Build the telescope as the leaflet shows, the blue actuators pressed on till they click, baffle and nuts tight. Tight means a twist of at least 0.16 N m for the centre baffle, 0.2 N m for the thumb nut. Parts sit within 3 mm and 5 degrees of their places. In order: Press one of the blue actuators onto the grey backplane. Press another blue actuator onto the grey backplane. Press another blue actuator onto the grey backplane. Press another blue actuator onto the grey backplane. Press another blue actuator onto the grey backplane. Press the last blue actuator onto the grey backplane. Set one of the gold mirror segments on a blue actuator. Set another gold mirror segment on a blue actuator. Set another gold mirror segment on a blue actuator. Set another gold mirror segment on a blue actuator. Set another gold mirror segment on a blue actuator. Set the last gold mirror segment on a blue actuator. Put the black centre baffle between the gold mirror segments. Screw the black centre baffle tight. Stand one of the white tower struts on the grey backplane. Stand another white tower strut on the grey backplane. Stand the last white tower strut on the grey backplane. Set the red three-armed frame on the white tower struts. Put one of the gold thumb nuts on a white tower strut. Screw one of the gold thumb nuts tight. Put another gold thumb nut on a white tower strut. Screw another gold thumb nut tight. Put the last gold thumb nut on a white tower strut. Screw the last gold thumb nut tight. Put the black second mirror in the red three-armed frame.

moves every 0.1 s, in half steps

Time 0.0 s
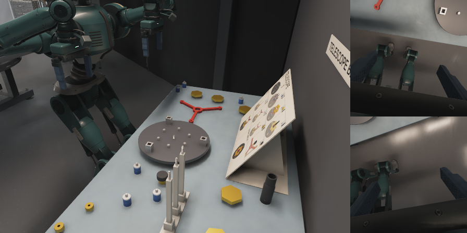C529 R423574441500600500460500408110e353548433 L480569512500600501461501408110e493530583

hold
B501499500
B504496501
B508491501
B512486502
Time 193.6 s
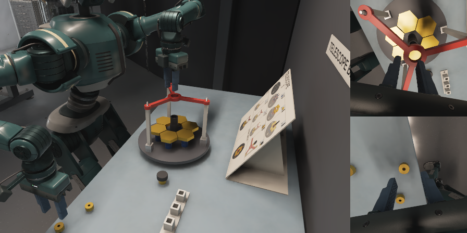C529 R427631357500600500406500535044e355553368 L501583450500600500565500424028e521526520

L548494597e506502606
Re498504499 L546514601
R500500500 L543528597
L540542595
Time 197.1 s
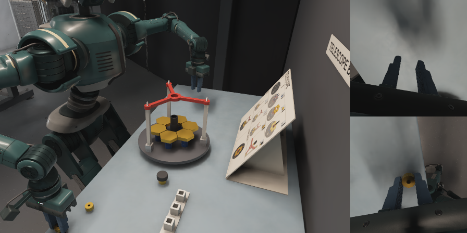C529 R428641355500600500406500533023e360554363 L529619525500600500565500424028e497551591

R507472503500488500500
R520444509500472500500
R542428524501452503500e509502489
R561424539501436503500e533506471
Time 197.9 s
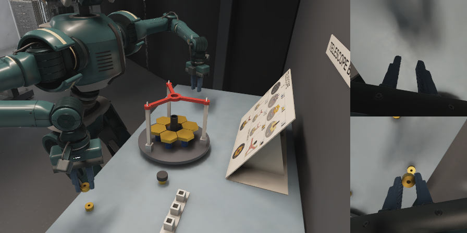C529 R446616369500600499407500463023e372554354 L529619525500600500565500424028e497551591

R562434571500428500500
R559434573499426502500
R556434579499426502500
R553436582502426501500
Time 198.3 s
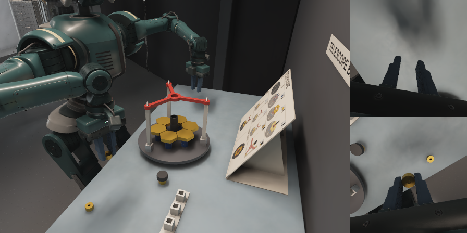C529 R458602384500600499440499420023e394552346 L529619525500600500565500424028e497551591

R550438583502426501500
R547438585500424500500e622458499
R544442591500426500500e623452510
R542444594500426500500e623450524
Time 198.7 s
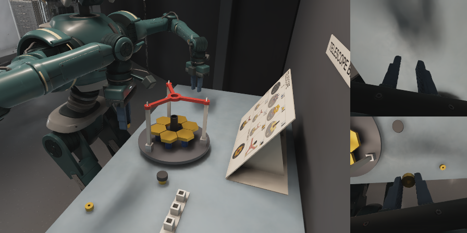C529 R468589403500600499490499400023e419543346 L529619525500600500565500424028e497551591

R542452596499426502500e625456535
R541460598499424502500e623460548
R539478597502426501500e611472556
R537494592502432501500
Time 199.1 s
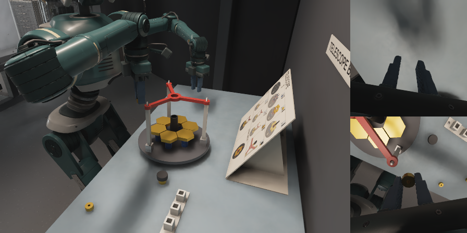C529 R476581423500600499543500410023e445535355 L529619525500600500565500424028e497551591

R527508565500450500500
R516512536501472498500
R507508514501488498500
hold
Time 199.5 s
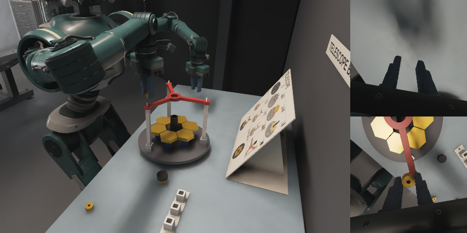C529 R480582433500600500565500424023e456535362 L529619525500600500565500424028e497551591

hold
hold
R498502495500494500500
R498502490500484500500
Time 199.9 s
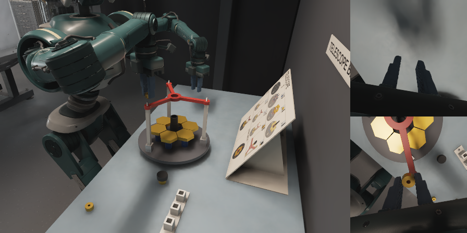C529 R480583432500600500566499425023e455535362 L529619525500600500565500424028e497551591

R497502488500476500500
R498500486499474502500
R497500488499476502500
R498502490500480500500
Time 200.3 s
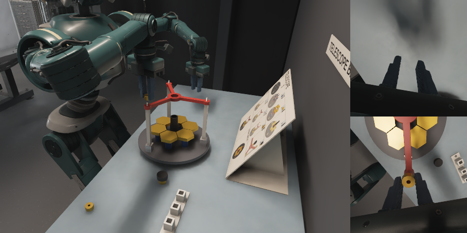C529 R480583430500600500578500438023e454537360 L529619525500600500565500424028e497551591

R498502495500488500500
R499502497
R500508500
R500516500
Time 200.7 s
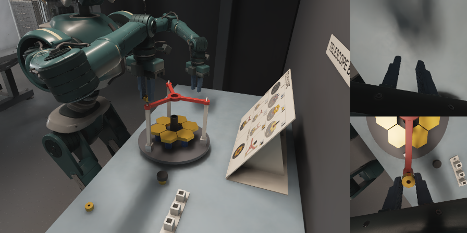C529 R479584429500600500582500442023e453538359 L529619525500600500565500424028e497551591

R500520500
R500518500
R500512500
hold
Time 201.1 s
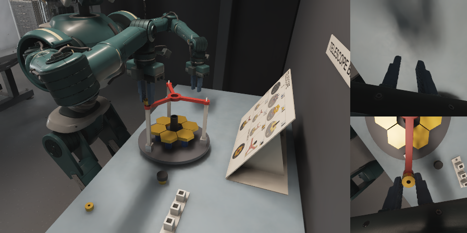C529 R479586429500600500582500442023e453540359 L529619525500600500565500424028e497551591

hold
R501508498500544500500e496488500
R501508498501590498500
R501508498501612498500
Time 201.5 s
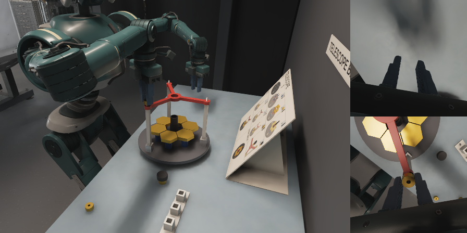C529 R479586429500600500552500415023e452538359 L529619525500600500565500424028e497551591

R500508500501614498500
R500506500501612498500e497482503
R500506500501614498500
R501506498501614498500
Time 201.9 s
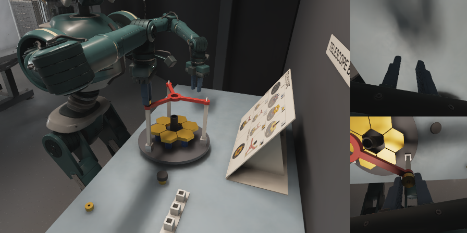C529 R479587429500600500474500403023e451535359 L529619525500600500565500424028e497551591

R501506498501614498500e493482501
R501506498501614498500
R500506500503614499500
R500506500503614499500e493480501
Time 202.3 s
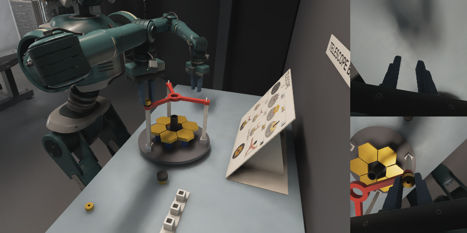C529 R479587429500600500412500452023e450531359 L529619525500600500565500424028e497551591

R500506500501614498500
R500506500501612498500
R500504500502612496500e490480502
R501504498502614496500
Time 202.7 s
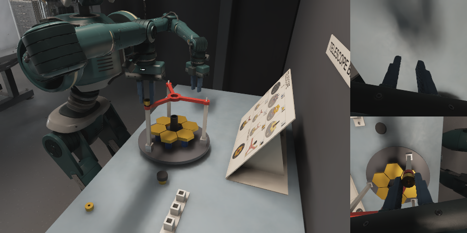C529 R479587429500600500405500530023e449527360 L529619525500600500565500424028e497551591

R500504500501614498500
R503504499501614498500e493476506
R503504499501612498500
R500504500501616498500
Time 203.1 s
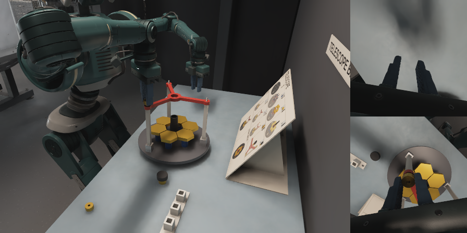C529 R479587429499600500457499590023e447522361 L529619525500600500565500424028e497551591

R500504500499616497500e493474510
R500504500499614497500
R500502500501612498500
R501502498501612498500e491472511
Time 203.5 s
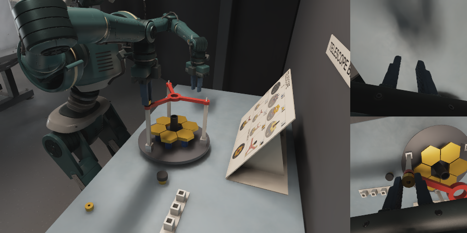C529 R479587429500600500536500593023e446517363 L529619525500600500565500424028e497551591

R501502498501614498500
R500502500501614498500
R500502500501614498500e489470515
R500502500502612496500
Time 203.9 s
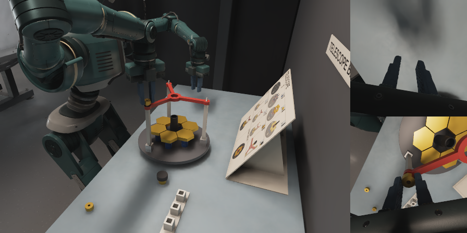C529 R479587429500600500588501547023e444511366 L529619525500600500565500424028e497551591

R500502500501604498510
R502502501501566498500
R502500501501526498500
hold
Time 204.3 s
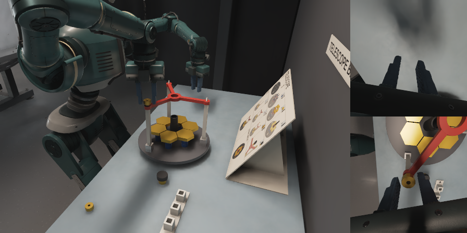C529 R479587429500600500600500498033e442508368 L529619525500600500565500424028e497551591

R500500500500492500500
R500500500500454500500
R500500500499412502500e507520485
R500500500499390502500
